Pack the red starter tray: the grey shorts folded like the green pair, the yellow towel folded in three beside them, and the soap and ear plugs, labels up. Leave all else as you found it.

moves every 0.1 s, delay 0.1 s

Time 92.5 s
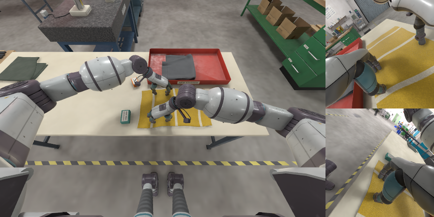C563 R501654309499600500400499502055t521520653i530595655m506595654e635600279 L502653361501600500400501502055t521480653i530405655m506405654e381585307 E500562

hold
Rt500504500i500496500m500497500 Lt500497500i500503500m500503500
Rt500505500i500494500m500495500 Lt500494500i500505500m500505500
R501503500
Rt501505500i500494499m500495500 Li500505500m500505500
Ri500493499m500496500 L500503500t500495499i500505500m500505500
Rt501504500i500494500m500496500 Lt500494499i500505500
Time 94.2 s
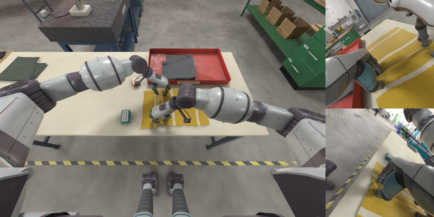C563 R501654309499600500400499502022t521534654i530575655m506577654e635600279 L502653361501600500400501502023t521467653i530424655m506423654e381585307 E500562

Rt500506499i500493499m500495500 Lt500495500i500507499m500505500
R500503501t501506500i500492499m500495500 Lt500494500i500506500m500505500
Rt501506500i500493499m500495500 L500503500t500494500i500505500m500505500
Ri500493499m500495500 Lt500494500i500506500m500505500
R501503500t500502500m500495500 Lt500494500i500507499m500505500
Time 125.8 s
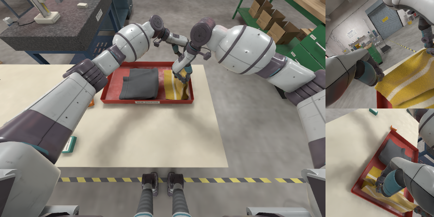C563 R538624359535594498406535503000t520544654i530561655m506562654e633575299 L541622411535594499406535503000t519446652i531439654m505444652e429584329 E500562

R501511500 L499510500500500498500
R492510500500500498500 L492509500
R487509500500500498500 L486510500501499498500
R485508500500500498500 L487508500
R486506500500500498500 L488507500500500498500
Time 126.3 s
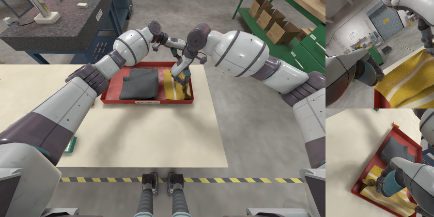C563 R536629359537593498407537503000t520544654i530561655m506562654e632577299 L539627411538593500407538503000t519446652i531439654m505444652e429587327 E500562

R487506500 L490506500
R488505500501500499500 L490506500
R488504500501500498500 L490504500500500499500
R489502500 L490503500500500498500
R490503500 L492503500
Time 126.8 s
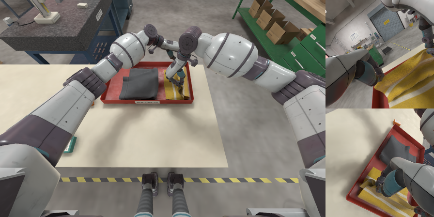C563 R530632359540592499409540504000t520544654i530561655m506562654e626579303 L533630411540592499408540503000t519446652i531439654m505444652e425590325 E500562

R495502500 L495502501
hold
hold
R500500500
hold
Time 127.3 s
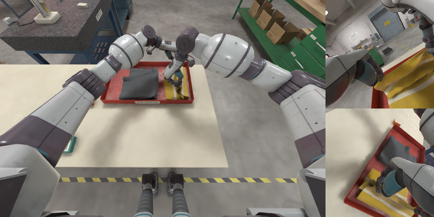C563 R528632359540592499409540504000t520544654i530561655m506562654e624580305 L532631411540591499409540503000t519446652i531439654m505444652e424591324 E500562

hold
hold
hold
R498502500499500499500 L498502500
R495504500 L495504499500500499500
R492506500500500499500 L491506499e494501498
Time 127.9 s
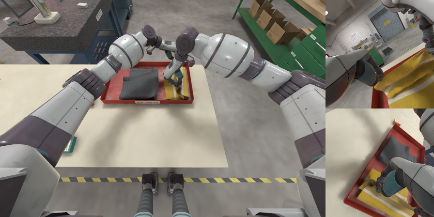C563 R528633360541591498409541503000t520544654i530561655m506562654e624580305 L531631411540591499409540503000t519446652i531439654m505444652e424591324 E500562

R491507500 L490507500500500499500
R490507500500500498500 L489507501500500499500
R489509500 L489510499
R488510500500499499500e490502507 L488510500500500498500
R488511500501499499500 L487510500
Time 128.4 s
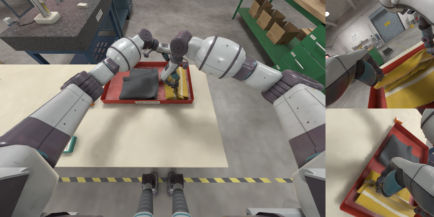C563 R523637360543590498410543503000t520544654i530561655m506562654e619582307 L526635411542591499409542503000t519446652i531439654m505444652e421593322 E500562

R488512500501500498500 L487513500
R487512500 L487512500499500499500
R487513500500500499500 L487513500
R488513500500500499500 L487514500500500499500
R489512500500500499500 L489511501
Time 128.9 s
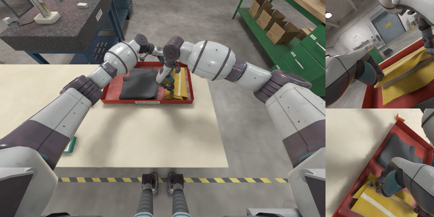C563 R517643360545589498411545503000t520544654i530561655m506562654e614584310 L520641411544590498410544503000t519446652i531439654m505444652e419596320 E500562

R490511500500500499500 L489511500500501499500
R490509500 L490509500
R491508500500500499500 L491509500500500499500
R493507500 L492506500500500499500
R494505500 L493505500e497499499
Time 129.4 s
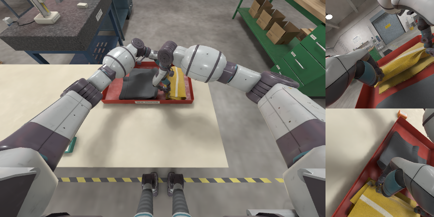C563 R512648360546589498412546503000t520544654i530561655m506562654e608587312 L514646411546589498411546504000t519446652i531439654m505444652e419599318 E500562

R496503500
hold
hold
hold
L500500500500500499500
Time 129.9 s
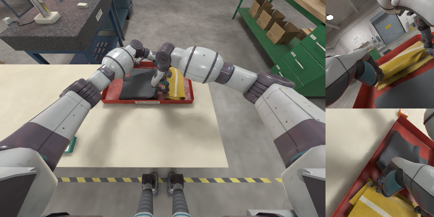C563 R510649360547588498412547503000t520544654i530561655m506562654e606587312 L513647411546589498411546504000t519446652i531439654m505444652e418599318 E500562

R500500500500500499500
R499500500500500500500t506538484i498478489m501491494 L499500500500500500500t506472486i498521490m502504497
R498498500500500502500t504519493i499495497m500503498 L499499500500500502500t504491495i499504496m501493500
R499498500500500503500t502497499i499515501m500515500 L498498500500500503500t503513501i500486501m500480503
R499498500500500503500t502488500i500520501m501515500 L498497500500500504500t502522502i500481501m500481503
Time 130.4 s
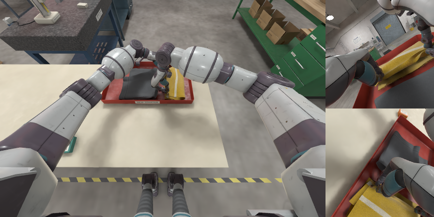C563 R510649360546589498411546503000t519544654i530563655m505563654e607587312 L512647411546589498411546504000t519445651i530437655m505442652e418599318 E500562

R498498500500500503500t502485500i500523500m501519500 L498497500500499504500m500485502
R497497500500500504500i500513499m500511501 L498498501500499504500i499489500m501489501
R498498500500500504500t500496500i500503499m500505501 L497498500500500503500
R498498500500500504500t500500501 L497498500500500503500i500498499
R498498500500500503500t500501500 L497498500500500503500m500498500
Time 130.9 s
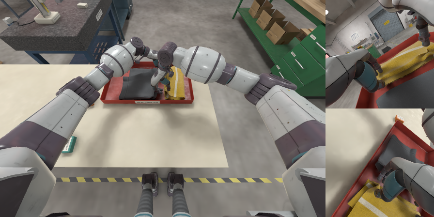C563 R509648360540591498409540503033t521531653i530586655m506584654e608588311 L511646411540591499409540503028t521467653i530418655m506419655e416596319 E500562

R498498500500500503500i500499500 L498498500500500503500
R497497500500500503500 L497497500500500503500
R495496500500500504500 L495496500500500504500
R493495500500500504500 L493494501500500504500
R491494500500500503500 L491493500500500503500
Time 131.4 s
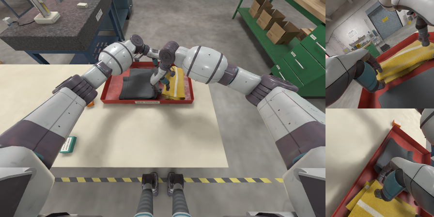C563 R507647360535594498406535503031t521532653i530583655m506583655e609589310 L509645411535594499406535503030t522468653i530417655m506417655e414594320 E500562

R490492500500500503500 L490492500500500503500
R490490500500500504500 L489489500500500504500
R490487500500500505500 L490487500500500504500
R491486500500500505500 L491486500500500504500e491486504
R492485500501500504500 L492485500500500505500
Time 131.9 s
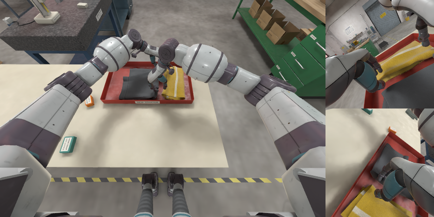C563 R502642360528596498404528503031t521532653i530583655m506583655e609589310 L504640412529596499404529503030t522468653i530417655m506417655e410590320 E500562

R493484500501500504500 L492483501500500505500
R493484500500500505500 L493484500499500504500
R494484500500500505500e502495502 L494485500499500504500
R495486500500500504500 L495485500500500504500
R496487500500500504500 L496486500500500504500
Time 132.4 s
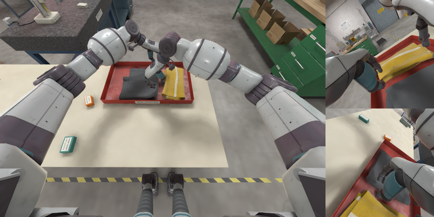C563 R497634361521598499402521503031t521532653i530583655m506583655e609588311 L500632412521598499402521503030t522468653i530417655m506417655e406583322 E500562

R497488500500500504500 L496488500500500504500
R498489500500500503500 L498489500500500503500
R499492500500500502500 L499492500500500502500
L500497500
hold
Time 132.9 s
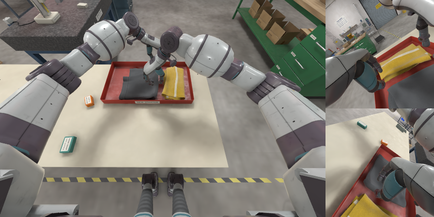C563 R495628361515599500401515503031t521532653i530583655m506583655e610587311 L498626412515599500401515503030t522468653i530417655m506417655e405579323 E500562

hold
Le498494502
Le496488503
Le495485503
Lt500498500i500501500m500501500e496486503
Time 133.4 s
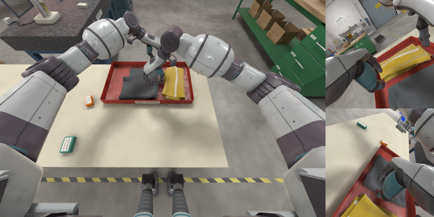C563 R495628361515599500401515503031t521532653i530583655m506583655e610587311 L498626412515599500401515503030t522468653i530417655m506417655e404576324 E500562

L503500500500500501500t500495500i500505500m500505500
L507500500500500502500t500494500
L513501500500500503500t500495500i500505500m500505500
L516501500500500503500t500495500i500505500m500504500
L520501500500500503500t500494498i500504499m500502499
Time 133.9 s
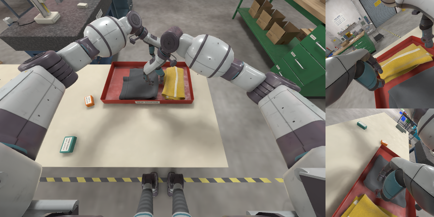C563 R496628361515599500401515503031t521532653i530583655m506583655e610587311 L502626412512599500401512503019t522462653i530423655m506422655e405572326 E500562

L522502500500500504500t499500500i500501500m500501500
L525503499500500504500t500499500i500502500m500501500
L527505499500500504500t501492498i500506498m500504499
L528506499501501503500t500501500i500501500m500501500
L529506500501501504500t500501500i500498500
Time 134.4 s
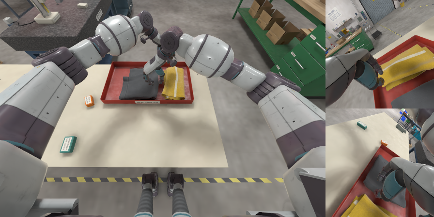C563 R495628361515599500401515503031t521532653i530583655m506583655e610587311 L514628411505600499400505503007t522455652i530429653m506426654e414571330 E500562

L530507500501500504500
L532509500500500504500
L532512499500500504500
L531514500501500504500e529498507
L527515500501500504500
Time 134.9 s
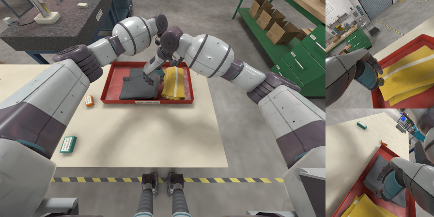C563 R495628361515599500401515503031t521532653i530583655m506583655e610587311 L529633411498600499400498504013t522458653i530425654m506425654e429572333 E500562

L523515500501500503500
L516516499500500503500
L511517499500500504500
L508517500501500504500
L506517500501500503500
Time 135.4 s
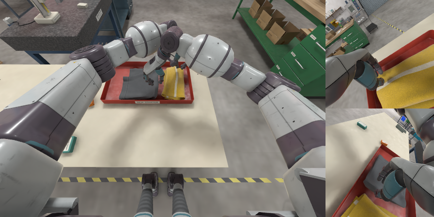C563 R495628361515599500401515503031t521532653i530583655m506583655e610587311 L538642410492600500400492504013t522458653i530425654m506425654e441572335 E500562

L504515500501500502500
L502512500500500502500
L501507500500500502500
hold
Lt500502500i500499500
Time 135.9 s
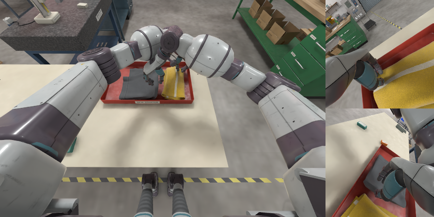C563 R495628361515599500401515503031t521532653i530583655m506583655e610587311 L540648410488599500401488504013t522458653i530425654m506425654e446574334 E500562

L500500500t500498500i500501500m500501500
Lt500494499i500504499m500502499
L500501500t501489497i500507498m500504498
L500502500m500503499
Lt500497499i500502500
L500502500t499509503i500495502m500497502
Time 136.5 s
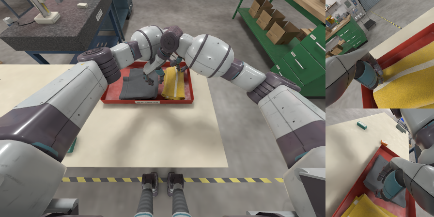C563 R495628361515599500401515503031t521532653i530583655m506583655e610587311 L540648410488599500401488504000t522450650i530431653m506429653e446574334 E500562

hold
L500500500m500497501
hold
L500499500i500499500
hold
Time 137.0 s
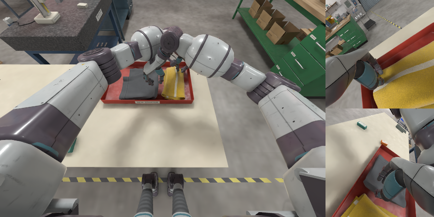C563 R495628361515599500401515503031t521532653i530583655m506583655e610587311 L540648410488599500401488504012t521458653i530426654m506426655e447574334 E500562

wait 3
L500501500
L500502500
L500502500
L500502500
hold
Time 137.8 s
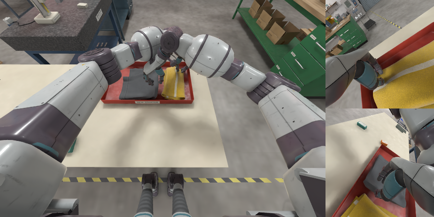C563 R495628361515599500401515503031t521532653i530583655m506583655e610587311 L540649410488599500401488504013t521459653i530425654m506426655e447575334 E500562

L499502500
Le499497501
L500502500
L500501500
L500502500
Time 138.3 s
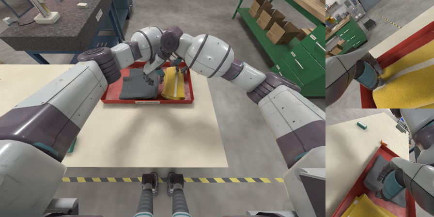C563 R495628361515599500401515503031t521532653i530583655m506583655e610587311 L540650410488599500401488504013t521459653i530425654m506426655e447574334 E500562

hold
L500502500
hold
hold
hold
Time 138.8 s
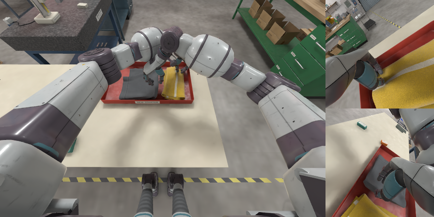C563 R495628361515599500401515503031t521532653i530583655m506583655e610587311 L540650410488599500401488504013t521459653i530425654m506426654e447575334 E500562

hold
L500501500e499495502
Lm500499500
L499501500
hold
L500501500i500500501
hold
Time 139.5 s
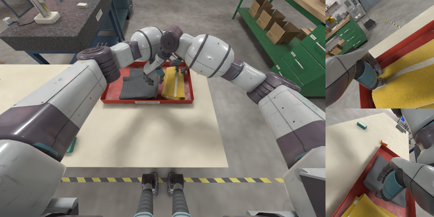C563 R495628361515599500401515503031t521532653i530583655m506583655e610587311 L540650410488599500401488504013t521459653i530426655m506425654e446573334 E500562

hold
L498501500500500499500t500502499i500498500m499499500
L497501500500500498500t500506500i500494500m499495501
L496501500500500498500t500510500i499489500m499490501
L496501501500500498500t500515500i499485499m500485500
L496501501500500498500t500518499i499482499m500482499
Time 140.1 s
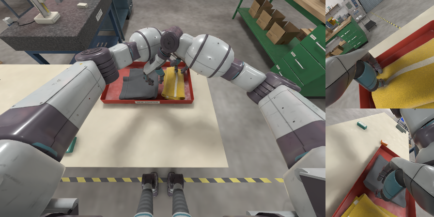C563 R496628361515599500401515503031t521532653i530583655m506583655e610587311 L539650410490599500401490504024t521464653i529420655m505420654e445574334 E500562

L496501500t500520499i500481499m501481499
L496501500500500499500t500520499m501481500
L497500500500500499500t500519499i501494500m501482499
L498500500500500499500i501500501m500486499
L498500500500500499500t500507500
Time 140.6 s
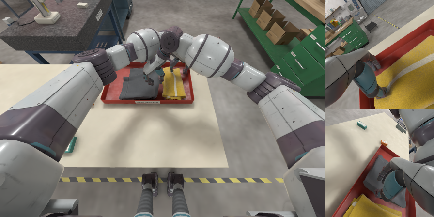C563 R496628361515599500401515503031t521532653i530583655m506583655e610587311 L536650410492600500400492503075t522492652i529399654m506394653e442575334 E500562

L498501500t500500501i500502501m500497501
L497500500500500499500t500497501m500500501
L497500500t500494501m500503502
L496500500t500493501m500508501
L496500500500500499500t500493501m500509501
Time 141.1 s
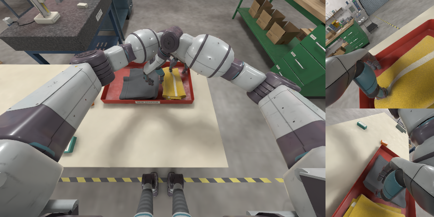C563 R495628361515599500401515503031t521532653i530583655m506583655e610587311 L535650410494600500400494503075t521491652i530401655m506392654e440576333 E500562

L496501500t500493500m500507500
L496501500t500494500m500504500
L497500500
Lt500497500
hold
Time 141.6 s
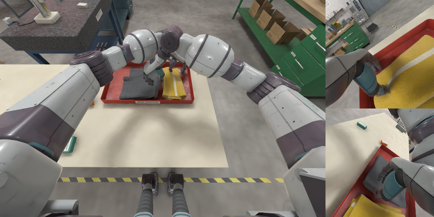C563 R495628361515599500401515503031t521532653i530583655m506583655e610587311 L533650411495600501400495503062t522483653i530401655m506400655e438576333 E500562

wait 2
L499499500499500495500t500497500i500504500m500504500
L498498500499501491500t500494500i500507500m500507500
L497498500499501490500t500491500i500510500m500510500
L498498500500500490500t500489500i500511500m500511500
L500499501500500489500t500490500i500506500m500505500
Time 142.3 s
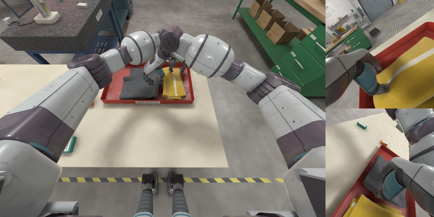C563 R496628361515599500401515503031t521532653i530583655m506583655e610587311 L533650411504600499400504504051t522478653i530407655m506407655e435579331 E500562

L502499501500500489500t500498500i500505500m500505500
L502499501500500489500t500498500
L502499501500500489500i500503500m500501500e495511494
L502500500500500489500t501490498i500508498m500503499
L504500500500499490500t500498500i500500499m500501500
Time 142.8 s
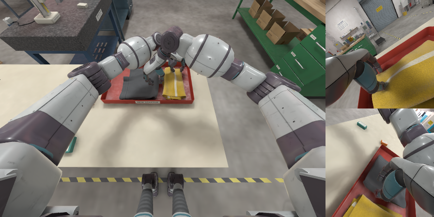C563 R495628361515599500401515503031t521532653i530583655m506583655e610587311 L534648411522597499403522504035t521471653i530416655m506415655e432586328 E500562

L506501500t500497500i500503500m500502500
L507501501t499503501i500496501m500499500
L509500501500500499500
L509502500
L508501500
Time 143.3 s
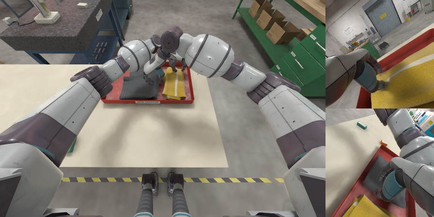C563 R495628361515599500401515503031t521532653i530583655m506583655e610587311 L538648411531595499405531504031t521468653i530417655m506416654e433589327 E500562

L508500501t500501501e506494504
L507501501e505491504
L506500501e504492504
L504502500e502496503
L503502500e501496503
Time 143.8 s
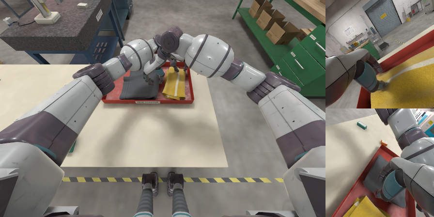C563 R495628361515599500401515503031t521532653i530583655m506583655e610587311 L541648411531595499405531504033t521469654i530416655m506415654e436587328 E500562

Lt500500499e500497503
hold
Lt500500499
hold
L500500500
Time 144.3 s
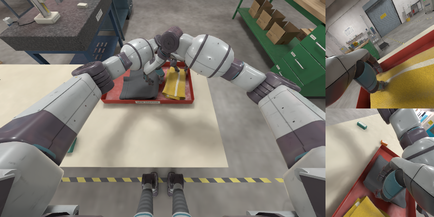C563 R495628361515599500401515503031t521532653i530583655m506583655e610587311 L542648411531595499405531504033t521469653i530416655m506415654e436585329 E500562

L500498500500500500500
L500495500500500501500t500499500
L500492500
L499490500500500501500
L498490500500500502500
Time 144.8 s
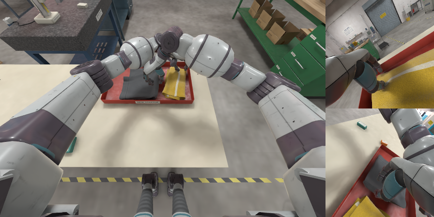C563 R495628361515599500401515503031t521532653i530583655m506583655e610587311 L542646411530595499405530503032t521468653i530416655m506415654e435584329 E500562

L497491500
L494492500500500502500
L490492499499500502500
L486492499500500502500
L484495499500500502500
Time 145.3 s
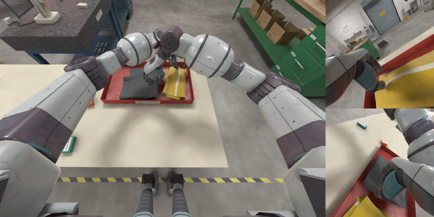C563 R495628361515599500401515503031t521532653i530583655m506583655e610587311 L539641411526596499404526503032t521468653i530416655m506415654e431581330 E500562

L483497499500501502500
L482499499500500502500
L480501499500500502500e485495499
L480502499499500502500
L479502500499500502500
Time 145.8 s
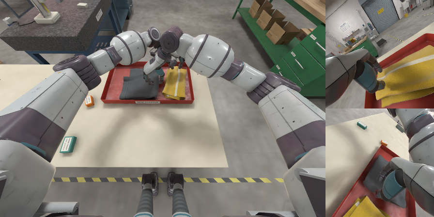C563 R495628361515599500401515503031t521532653i530583655m506583655e610587311 L529641411523597499403523504032t521468653i530416655m506415654e424579330 E500562

L482504499500500502500
L485505499500500503500
L489504499
L495505500500500502500
L498507500500500502500
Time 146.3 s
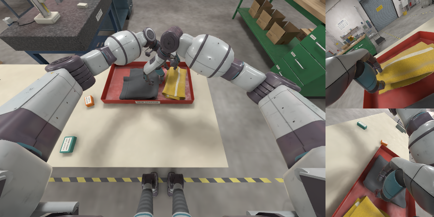C563 R495628361515599500401515503031t521532653i530583655m506583655e610587311 L521642410519598499402519504032t521468653i530416655m506415654e419578329 E500562

L501509500500500502500
L501511500500500502500
L502512500500500502500
L501512500500500502500e506500502
L501510500
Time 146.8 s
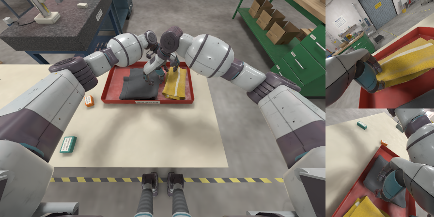C563 R495628361515599500401515503031t521532653i530583655m506583655e610587311 L521648410516599499401516504032t521468653i530416655m506415654e421580329 E500562

L501508500500500501500
L501506500
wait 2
Lm499501501
L500501500500500501500i500502500
L501500500t500496500i500505500m500504500
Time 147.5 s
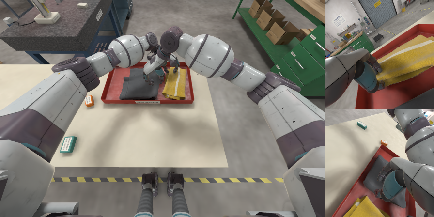C563 R495628361515599500401515503031t521532653i530583655m506583655e610587311 L522651411515599499401515504032t521468653i530416655m506415654e422580329 E500562

L502499500501500501500m500506500
L502500500i500506500m500506500
L502500500t500497501i500506500m500505500
L503500500i500506500m500506500
L503500500t500496500i500506499m500506499
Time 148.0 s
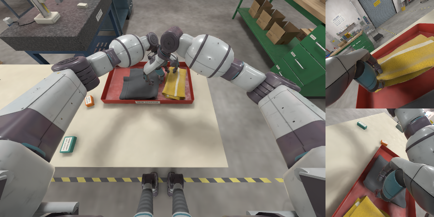C563 R495628361515599500401515503031t521532653i530583655m506583655e610587311 L522650411514599500401514504022t522464653i530422655m506422655e423579329 E500562

L503500500t500494500i500507500m500506500
L503500500t500494500i500506500m500506500
L503500500t500494500i500506500m500505500
L503500500t500494499i500507499m500506499
L504500500t500493499i500507499m500506499
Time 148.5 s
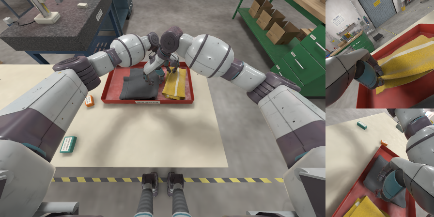C563 R495628361515599500401515503031t521532653i530583655m506583655e610587311 L524650410514599500401514504008t521458654i530431655m506430655e424579329 E500562

L504500500t500493499i500507499m500505500
Lt500495499i500506499m500505500
Lt500498499m500505500
L501501500t501490497i500506498m501503498
Lt502482495i499510496m501504497
